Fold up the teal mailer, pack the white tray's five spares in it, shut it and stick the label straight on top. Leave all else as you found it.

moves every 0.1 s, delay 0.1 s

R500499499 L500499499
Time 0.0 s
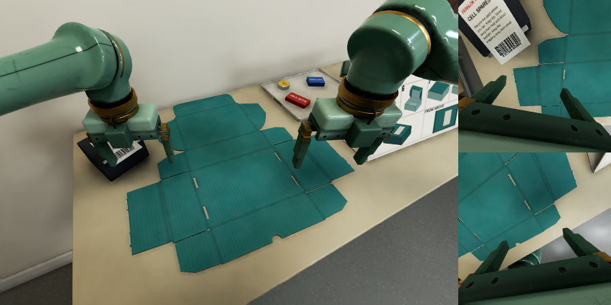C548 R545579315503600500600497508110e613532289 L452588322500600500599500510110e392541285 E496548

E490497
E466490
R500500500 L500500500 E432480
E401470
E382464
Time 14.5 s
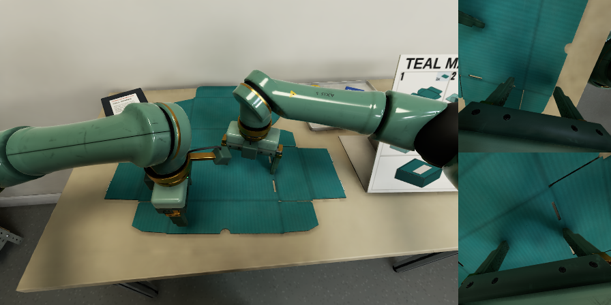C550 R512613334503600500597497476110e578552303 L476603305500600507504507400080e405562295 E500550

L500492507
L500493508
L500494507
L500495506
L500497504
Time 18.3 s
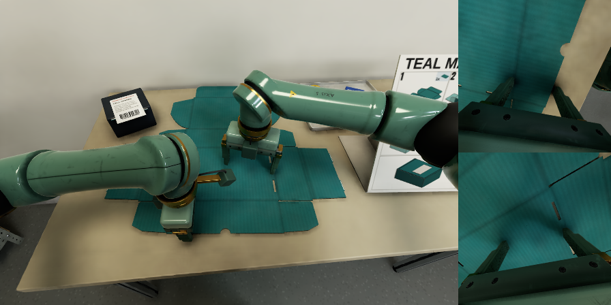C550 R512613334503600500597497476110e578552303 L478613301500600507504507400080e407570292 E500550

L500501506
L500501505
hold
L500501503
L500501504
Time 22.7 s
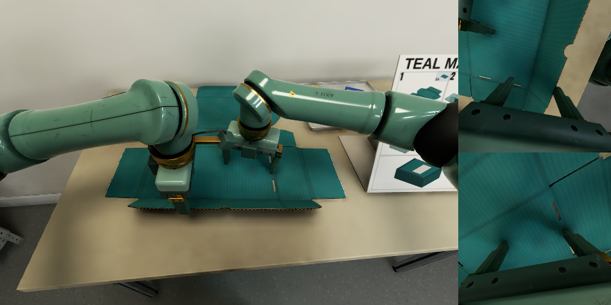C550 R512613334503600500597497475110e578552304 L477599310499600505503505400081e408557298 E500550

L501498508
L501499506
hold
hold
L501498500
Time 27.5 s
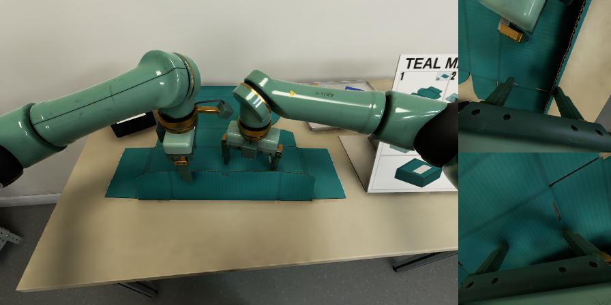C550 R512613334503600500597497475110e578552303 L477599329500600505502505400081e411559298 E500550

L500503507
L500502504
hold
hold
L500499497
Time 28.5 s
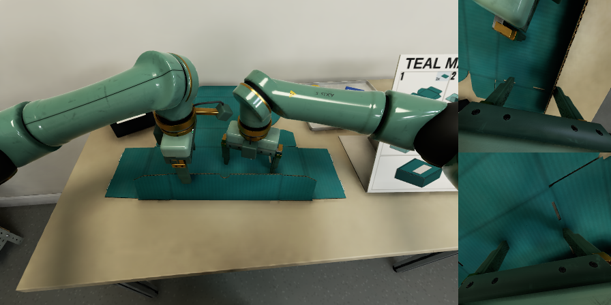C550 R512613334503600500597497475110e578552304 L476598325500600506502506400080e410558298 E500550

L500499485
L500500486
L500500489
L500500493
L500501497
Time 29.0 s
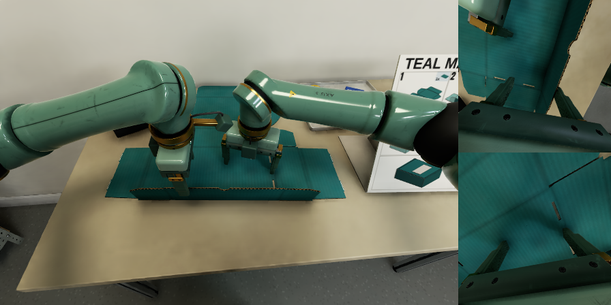C550 R512613334503600500597497475110e578552303 L476597318500600507502507400080e408557297 E500550

hold
hold
hold
L500502496
L500504491
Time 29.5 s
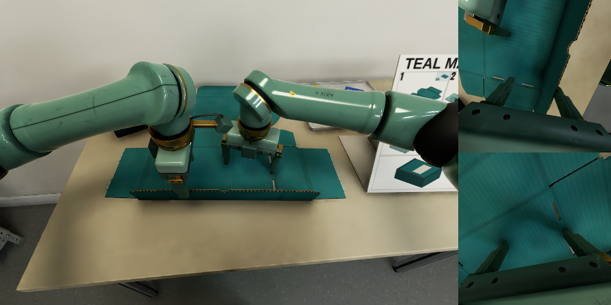C550 R512613334503600500597497475110e578552303 L476598317500600506502506400080e408557297 E500550

L500506488
L500506487
L500506489
L500505492
L500503495
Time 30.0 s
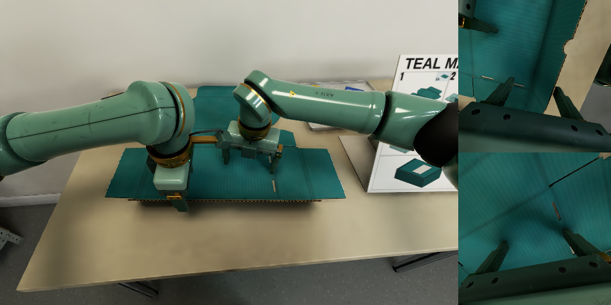C550 R512613334503600500597497475110e578552303 L476600310500600507502507400080e406558297 E500550

hold
L500501501
hold
R501513498
R501508498499500500500
R502503499499501500500
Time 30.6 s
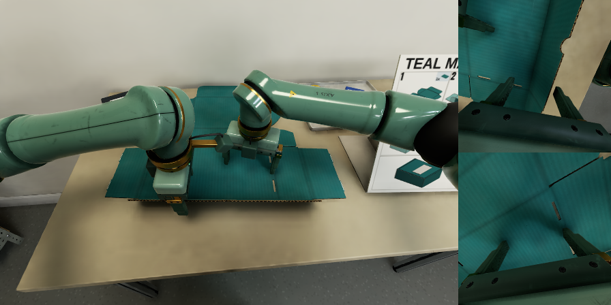C550 R512613334503600500597497475110e578552303 L476601309500600506502506400080e406559296 E500550

R505500502
R509499505
R512500508
R511502508
R507502505
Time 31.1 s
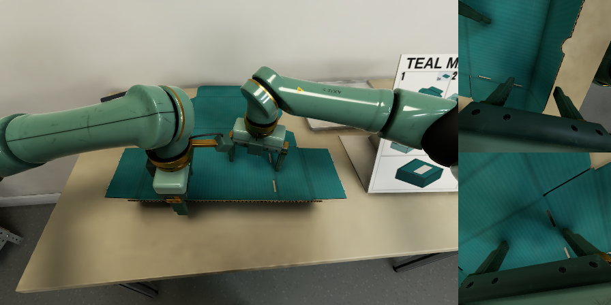C550 R516613336503600499597497475110e581551302 L476601309500600506502506400080e406558296 E500550

hold
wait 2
R501504500
R501508500
R501511500
R501513500
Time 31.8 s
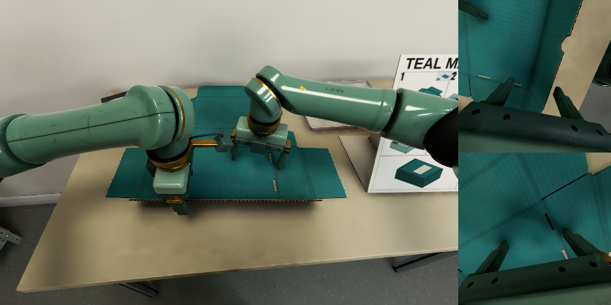C550 R517613337503600499597497475110e581551303 L476601309500600506502506400080e406559296 E500550

hold
hold
L500500506
R501512500 L500499512
R501511500 L501496516
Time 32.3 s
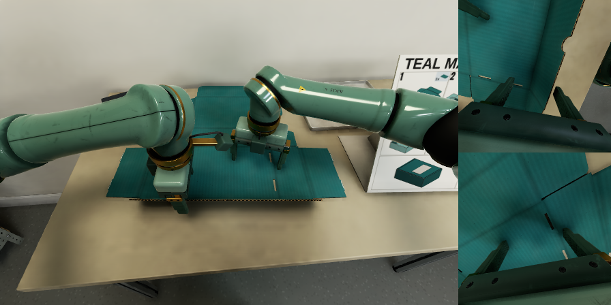C550 R517613338503600499597497475110e581552303 L476601311500600506502506400080e406559296 E500550

L501493518e504499502
R501510500 L500494520
L500496522
L500498521
L500501520
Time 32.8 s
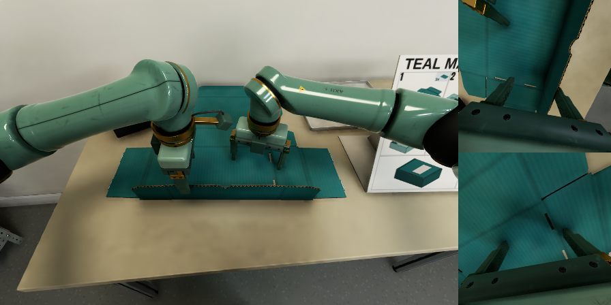C550 R517613337503600499597497475110e581552303 L476598322500600506502506400081e409558298 E500550

L500503519
L500505518
L500508517
L501509517
L501510515
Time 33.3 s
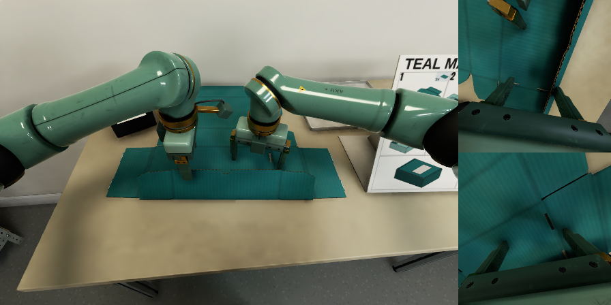C550 R517613338503600499597497475110e581552303 L476600330500600505502505400081e412560298 E500550

L501511513
L500511510e504513497
L500510508
L500509506
hold
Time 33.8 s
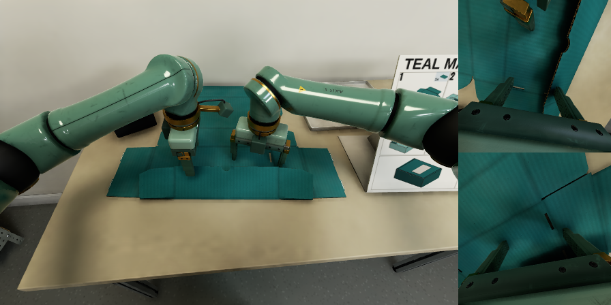C550 R517613338503600500597497475110e581552303 L477604335500600504502504400081e415564299 E500550

L500507504
hold
hold
hold
hold
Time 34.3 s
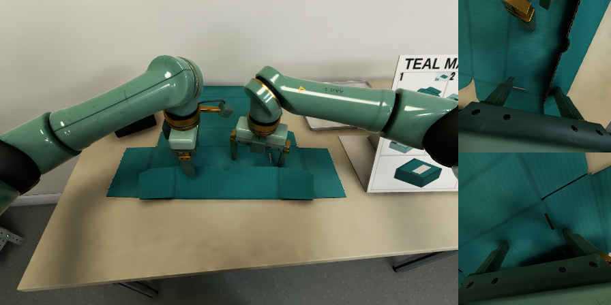C550 R517613338503600500597497475110e581552303 L477604335500600504502504400081e415564298 E500550

L500507504
L500509505
L500510505
L500511505
L500501502500500500500
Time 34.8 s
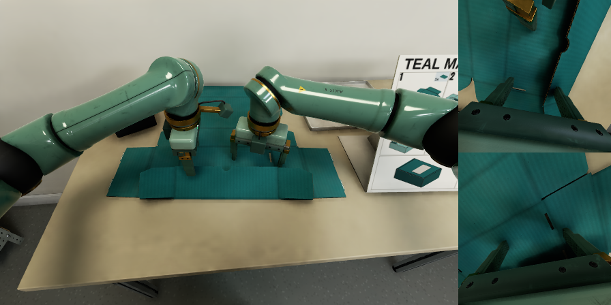C550 R517613338503600500597497475110e581552303 L477605336500600504502504400081e415565298 E500550

R501511500 L500500501501500500500
hold
L500503502
hold
hold
L500502501503499500500
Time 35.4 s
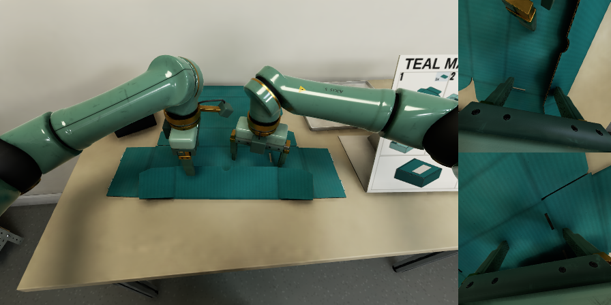C550 R517613338503600500597497474110e581552303 L477605335500600504501504400081e415564298 E500550

L499498496504499500500
L499494491504499499500
R501511500500500500500 L499492489503499499500
L500491488
R501510500 L500492486
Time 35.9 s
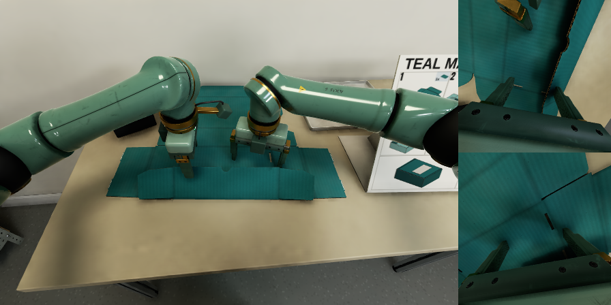C550 R517613338503600500597497474110e581552303 L476601331501600509503509400080e411562298 E500550

L500493484
L499495482
L500497481
L500499481
L499501481e496500498
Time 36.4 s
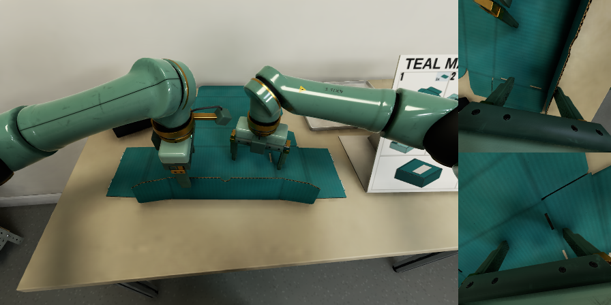C550 R517613337503600500597497474110e581551303 L476598323501600509503509400080e408559297 E500550

L498500481
L497499482
L497499486
L497500491
hold
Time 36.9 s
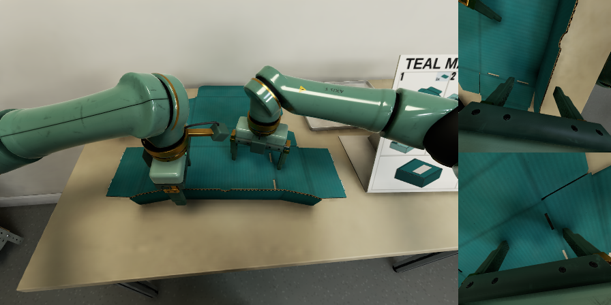C550 R517613337503600500597497474110e581551303 L475598313501600509503509400080e405557296 E500550

hold
hold
L496488497497500500500
L490476493495500500500
L485479486496500500500
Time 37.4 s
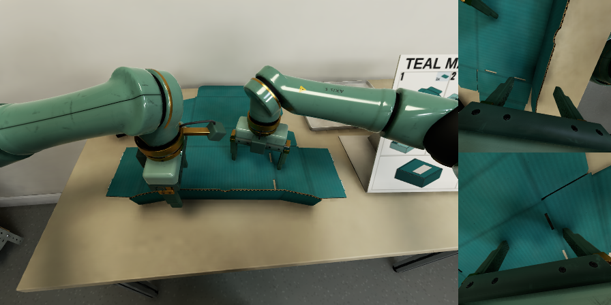C550 R517613337503600499597497474110e581551303 L473592310501600506503506400080e402552296 E500550

L481489480497500501500e482490491
L479495477
L478497476
L479499475
L480500475499500500500
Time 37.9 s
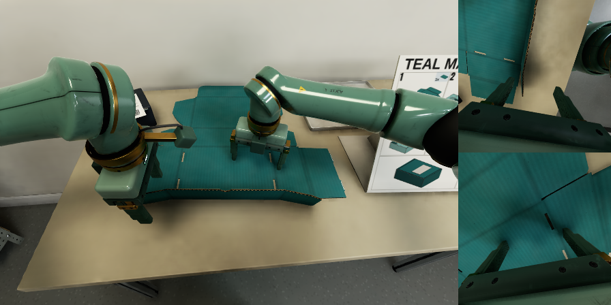C550 R517613338503600500597497474110e581552303 L463589299500600504503504400080e394549291 E500550

L480504477
L483507483
L491505491
hold
hold
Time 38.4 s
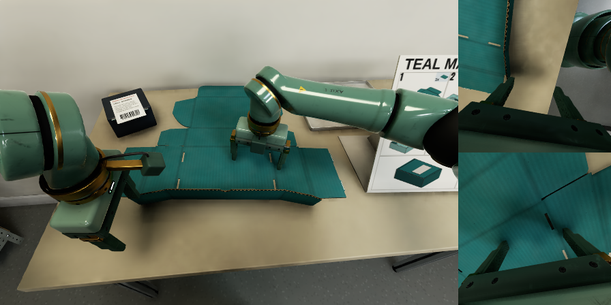C550 R517613338503600500597497474110e581552303 L455591290501600503503503400080e384549283 E500550

hold
L499510501498501500500
L497520501497501501500
L497526502e499523493
L499527503499500500500
L501527505
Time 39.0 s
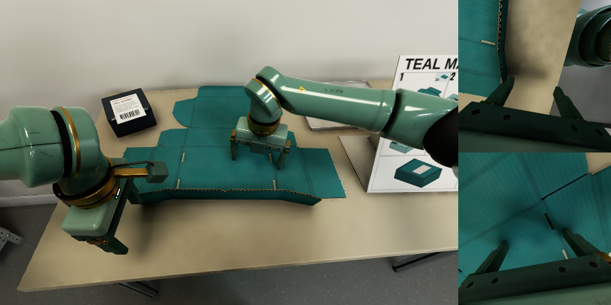C550 R517613338503600499597497474110e581552303 L454600290500600500502500400080e384557280 E500550

L501526508
L503521510
L504516512
L501510514
L497505516
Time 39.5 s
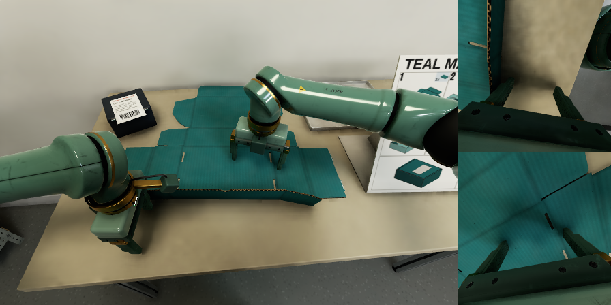C550 R517613338503600499597497474110e581552303 L455611294500600500502500400080e385564278 E500550

L496502517
L498501517
L500500517
L502500517e506504505
L505501518
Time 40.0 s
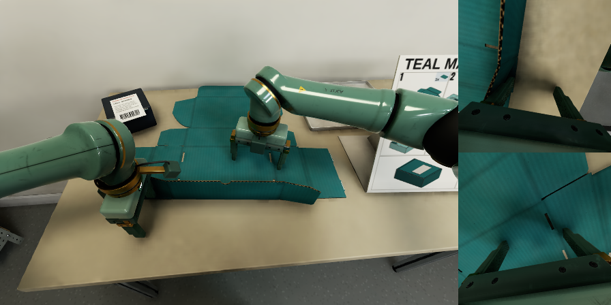C550 R517613338503600500597497474110e581552303 L454612304500600500502500400080e387566280 E500550

L508501518
L512500517
L516501515
L518501512
L520500509
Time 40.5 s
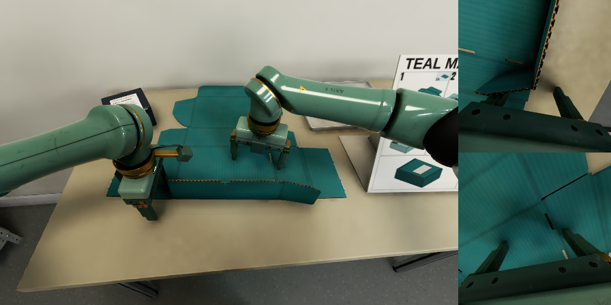C550 R517613337503600500597497474110e581551303 L460612312500600500502500400080e395567286 E500550

L520500506
L520500503
L519500500
L519500497
L517501495e514504506
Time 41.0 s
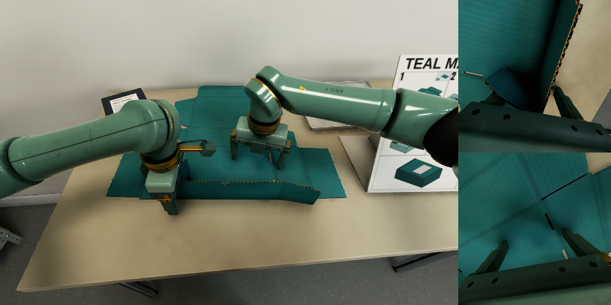C550 R517613337503600499597497474110e581551303 L471612313500600500502500400080e403567292 E500550

L514500493
L511500493
L508500495
L504501497
L501501499
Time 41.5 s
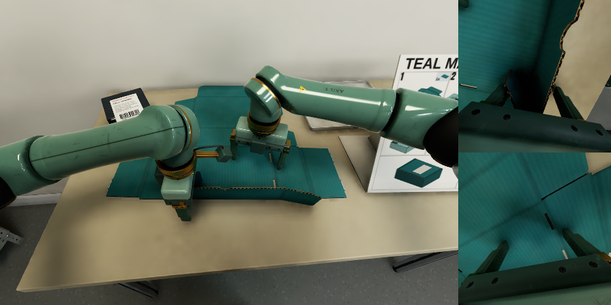C550 R517613337503600499597497474110e581551303 L477612310500600500502500400080e407567294 E500550

hold
hold
L501500504500500500460
L501500508500500500460
L501500508499500500460
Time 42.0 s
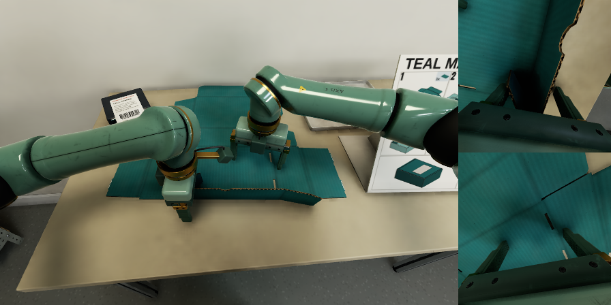C550 R517613337503600499597497474110e581551303 L477612311500600500502500400054e408567294 E500550

L500501507500501500475
hold
L500501502500500500497
hold
hold
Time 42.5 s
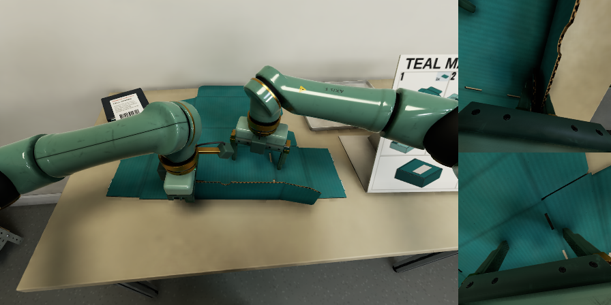C550 R517613337503600500597497474110e581551303 L477612313500600500502500400013e408567294 E500550

L499498501500500500540
L496495500499500500540
L487490501499500500540
L479485503500500500527
L477479504
